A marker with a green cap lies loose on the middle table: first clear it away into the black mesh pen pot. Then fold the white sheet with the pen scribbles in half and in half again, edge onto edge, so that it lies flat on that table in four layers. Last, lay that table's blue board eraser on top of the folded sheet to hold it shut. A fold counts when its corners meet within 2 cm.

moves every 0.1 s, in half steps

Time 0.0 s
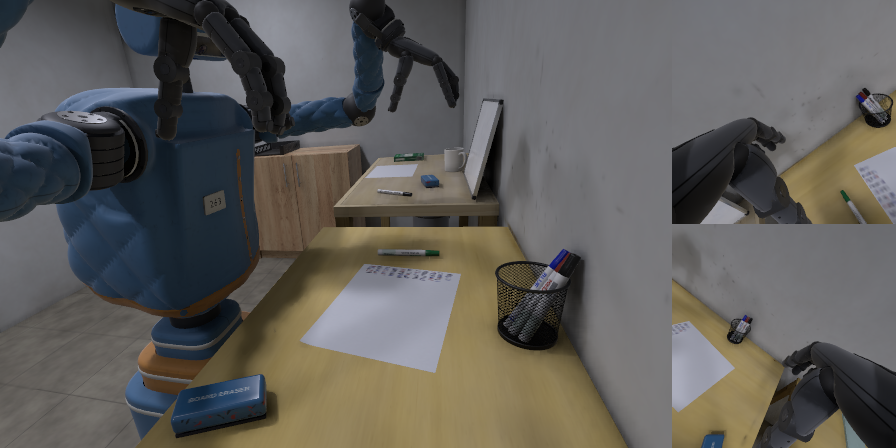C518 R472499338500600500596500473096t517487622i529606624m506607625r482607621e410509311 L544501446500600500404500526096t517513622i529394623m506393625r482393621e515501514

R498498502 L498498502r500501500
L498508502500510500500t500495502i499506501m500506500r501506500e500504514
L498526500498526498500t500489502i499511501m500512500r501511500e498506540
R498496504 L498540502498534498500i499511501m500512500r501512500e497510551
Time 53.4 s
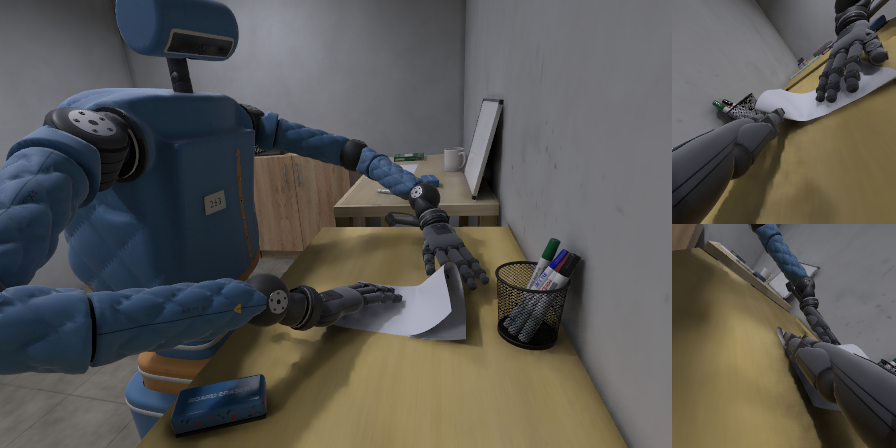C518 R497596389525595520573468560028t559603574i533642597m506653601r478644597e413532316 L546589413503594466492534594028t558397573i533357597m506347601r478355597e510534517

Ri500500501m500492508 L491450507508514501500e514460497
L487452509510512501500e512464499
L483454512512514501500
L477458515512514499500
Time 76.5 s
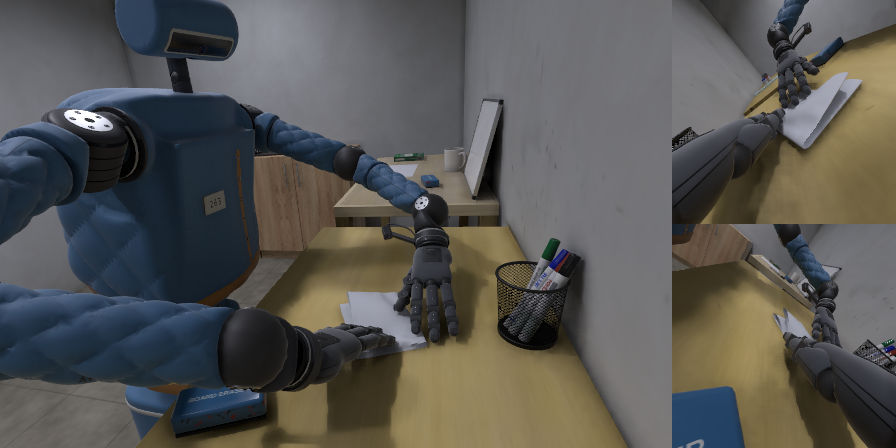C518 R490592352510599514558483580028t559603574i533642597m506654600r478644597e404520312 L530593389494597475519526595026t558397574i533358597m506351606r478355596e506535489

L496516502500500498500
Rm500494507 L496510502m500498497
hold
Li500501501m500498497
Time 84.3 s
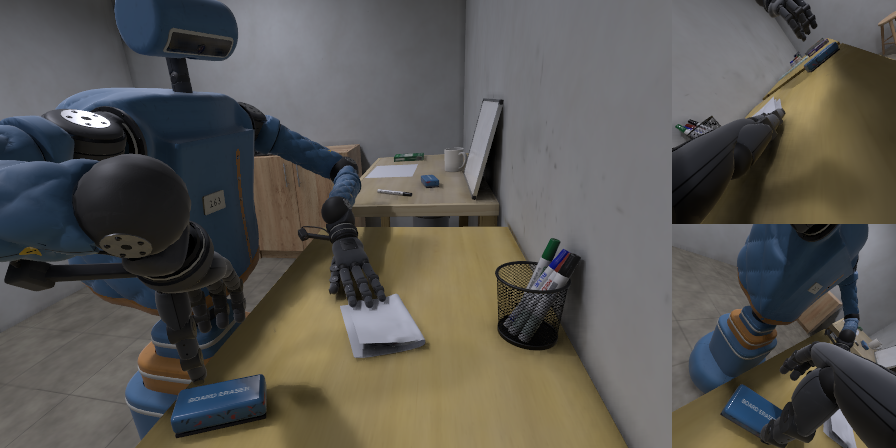C518 R454560340501600501485499599073t517504624i528592625m506594625r483595621e387505312 L499595415506595470480531593028t558397574i533357596m506347601r478356597e501547529

R488550497498490500500m500501500 Lm500505507
R496528500
hold
Lm500504505
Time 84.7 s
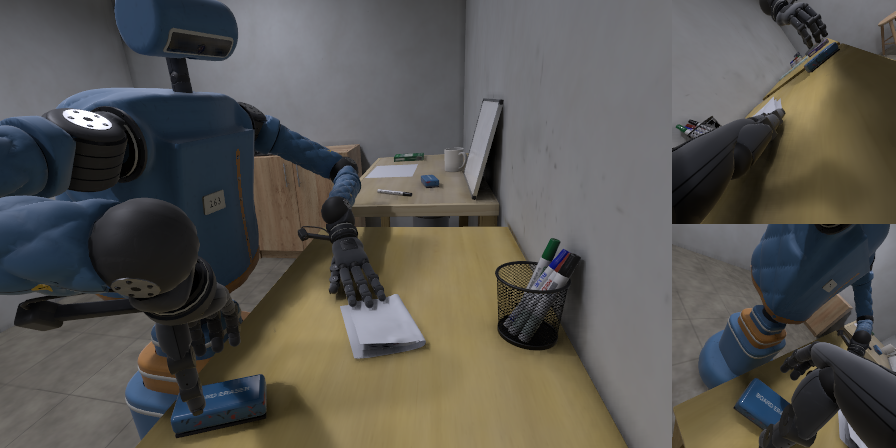C518 R453568339501600500481500598080t517499623i528595625m506595625r483595621e387506312 L499595415506595470480531593029t558397574i533357596m506347602r478356597e501547529

Lm500504504
Lm500503503
Lm500503503
Lm500504503
R500496500
Lm500504503
L498506504504500502500m500503501
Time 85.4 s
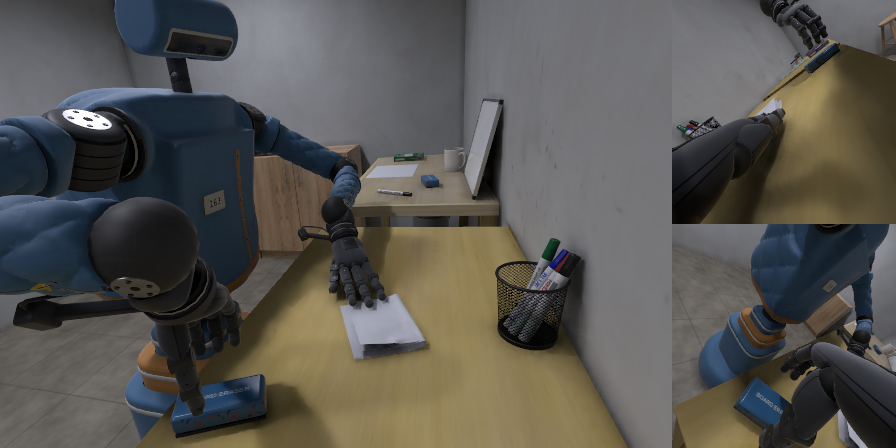C518 R453567339500600500481500598080t517499623i528595625m506595625r483595621e387507312 L499595415507595469480532593028t558397574i533357597m506348603r478356597e501547529

Lm500502500
Lm500501498
Lm500503501
hold
Lm500502503
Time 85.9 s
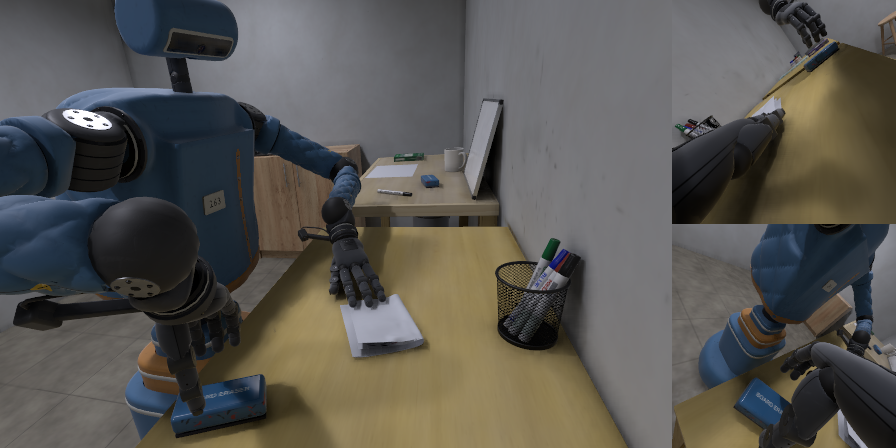C518 R453567339501600500481500598080t517499623i528595625m506595625r483595621e387507312 L499596415506595470480531593028t558397574i533357596m506348599r478356597e501547529

R498502502
R498518502 Li500501500m500502504
R498534504 Lm500503505
R500536502 Li500501500
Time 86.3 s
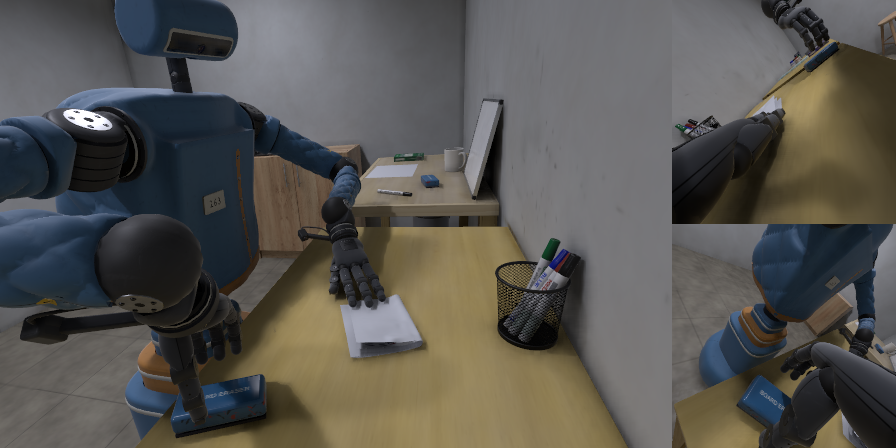C518 R453571339500600500481500598080t517499623i528595625m506595625r483595621e388507312 L499596415506595470480531593028t558397574i533357596m506347600r478355597e501547529

R500532500 Lm500504505
R500528502
R500522502 Li500500501
R498512502 Lm500504505
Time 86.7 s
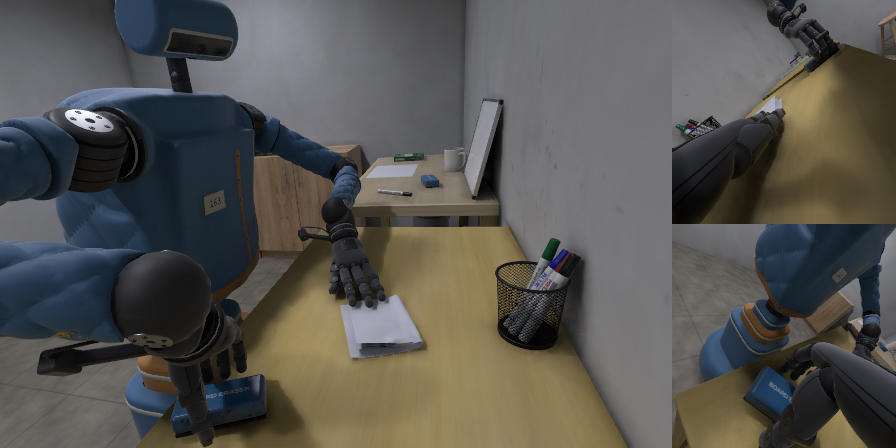C518 R453578339500600500481500598080t517499623i528595625m506595625r483595621e390509311 L499596415506595470480531593028t558397574i533358596m506347601r478356597e501547529

hold
hold
hold
Rt500504500i500497500m500497500r500497500
Rt500506500i500495500m500495500r501495500
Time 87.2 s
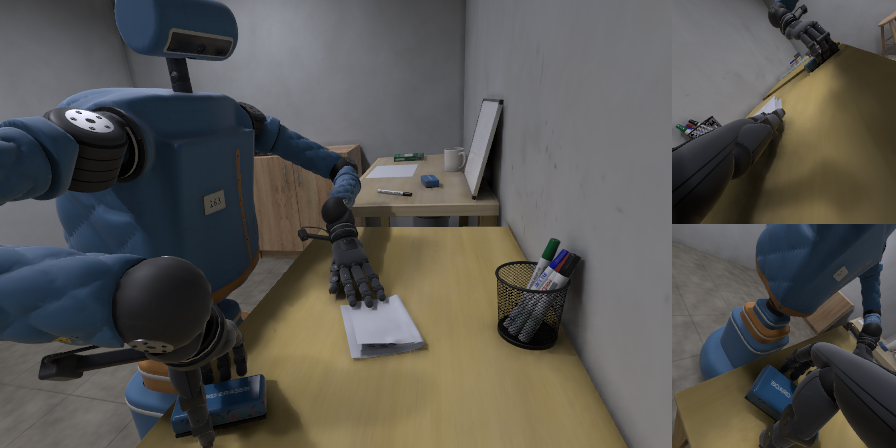C518 R453579339500600500481500598076t517501623i528593625m506593625r483593621e390509311 L499595415506595470480531593028t558397574i533357597m506347601r478356597e501547529

Rt500506500i500495500m500495500r501494500 Lm500505505
Rt500506500i500495500m500495500r501495500
Rt500505500i499495500m500495500r500495500
Rt500505500i500495500m500495500r500495500
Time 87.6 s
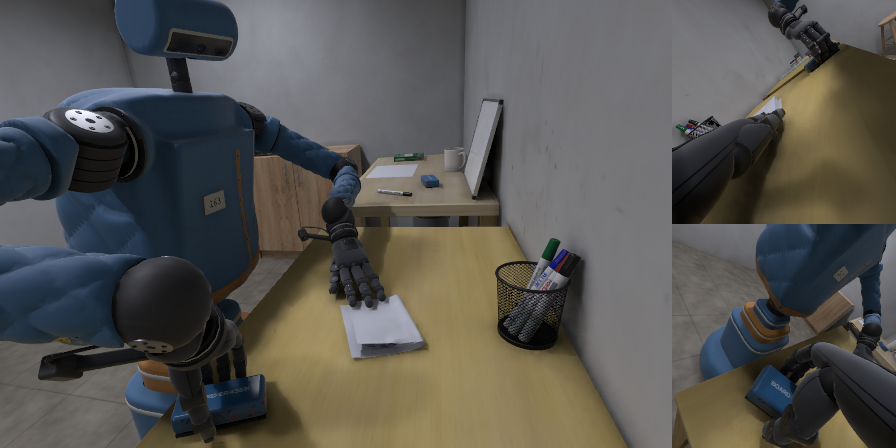C518 R453579339500600500481500598064t517507623i527587625m506588625r484587621e390509311 L499595415506595470480531593028t558397574i533358597m506347601r478356597e501547529

Rt500505500i500495500m500495500r500495500
Rt500505500i500495500m500495500r500495500
Rt500504500i500495500m500495500r500495500
Rt500504500i500495500m500495500r500495500
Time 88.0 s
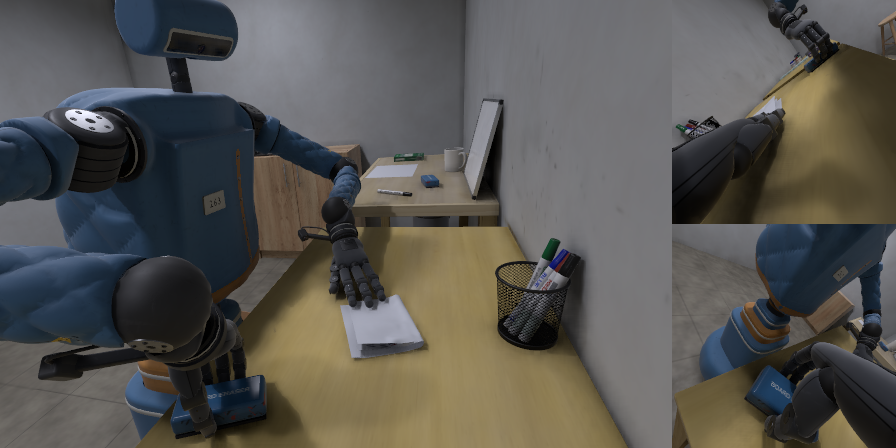C518 R453579339501600500481500598051t517513623i527580625m506580625r484580621e390509311 L499595415506595470480531593028t558397574i533358597m506347601r478356597e501547529

Rt500504500i500495500m500495500r500495500
Rt500499500i500499500m500495500r500495500
Rt500502500i500499500m500499500r500495500
Rt500509499i500497499r500499500
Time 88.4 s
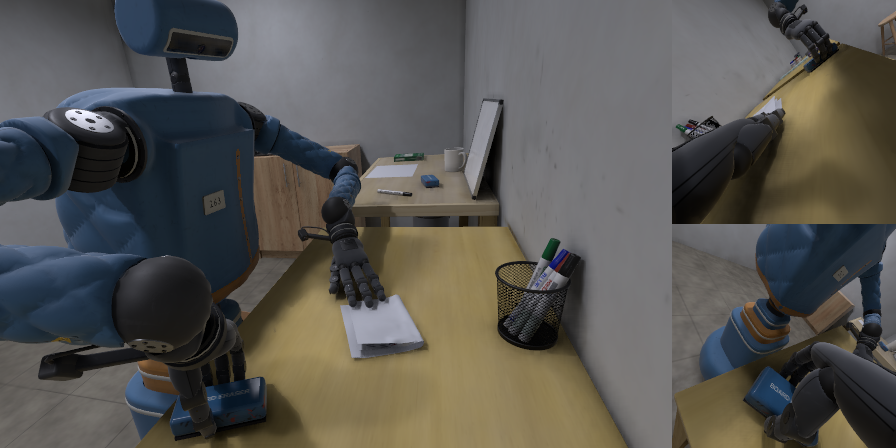C518 R453579339501600500481500598049t517512624i526578625m506577625r485576621e390509311 L499595415506595470480531593028t558397574i533358597m506347601r478356597e501547529

Rt501515498i500494499m500499499
Ri500494499m500497499r500499500
Rt501514499i499492500m500495499
hold
Ri499492499
Rt500514498
hold
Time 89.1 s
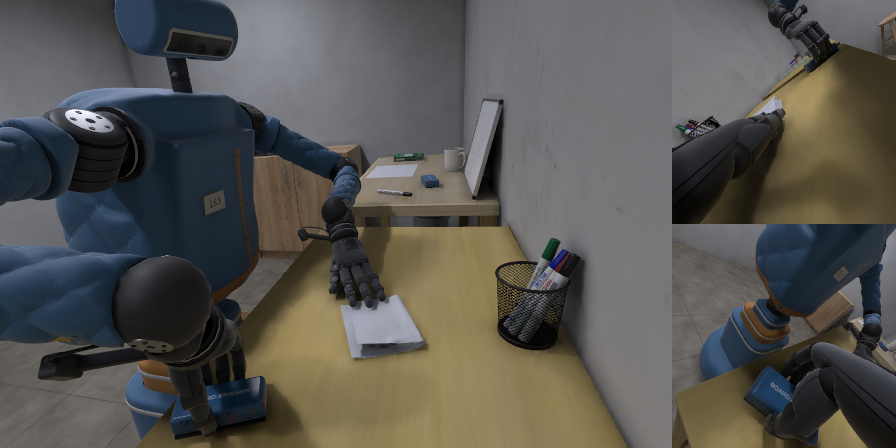C518 R453579339500600500481500598046t517515624i526577625m506577625r485577621e390509311 L499595415506595470480531593028t558397574i533358597m506347601r478356597e501547529

R500494502
R500474502
R500448502
R505428506500506500500
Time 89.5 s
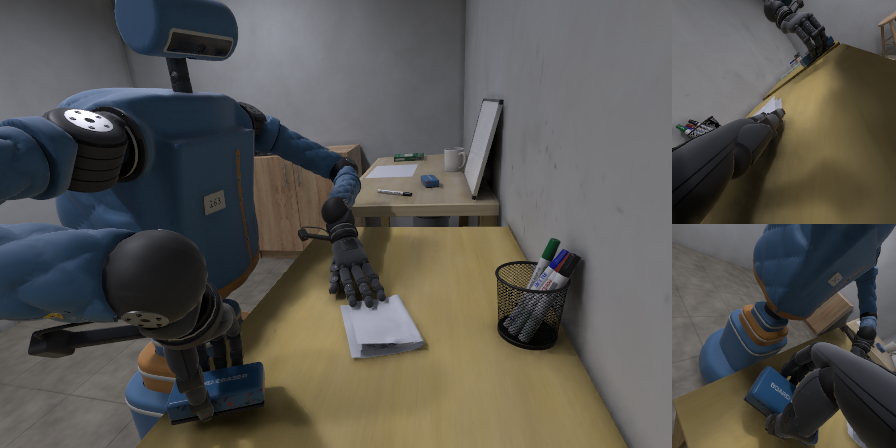C518 R453572339501600500482500598046t516515624i526577625m506577625r485577621e389508311 L499595415506595470480531593028t558397574i533358597m506347601r478356597e501547529

R511422511500512502500
R526446521500522502500
R540480532500532500500
R546496535500538500500
